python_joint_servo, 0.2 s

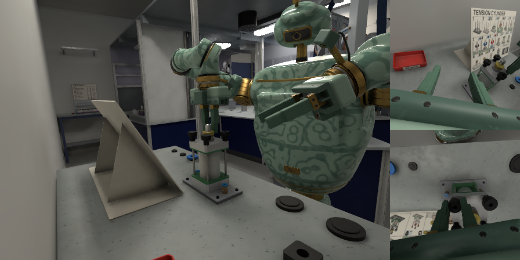R joints 131 31 -105 107 -97 100 -142, 463 -110 1016, -1 1 -100, -4 100 1, 22. L joints 88 60 -64 128 82 -52 -139, 537 118 1070, 61 -67 -43, -74 -68 0, 56. Torso joints 236. Base. Camera 893 317 1125, -64 -74 -18, -75 66 -5
right.servo_j([2.293, 0.538, -1.831, 1.871, -1.687, 1.748, -2.472])
right.gripper.move(0.022)
left.servo_j([1.543, 1.052, -1.116, 2.238, 1.423, -0.908, -2.428])
left.gripper.move(0.056)
torso.move(0.236)
base.move(0.000, 0.000, 0.000)

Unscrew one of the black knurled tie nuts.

right.servo_j([2.297, 0.541, -1.838, 1.875, -1.689, 1.736, -2.679])
right.gripper.move(0.000)
left.servo_j([1.544, 1.051, -1.116, 2.236, 1.423, -0.909, -2.428])
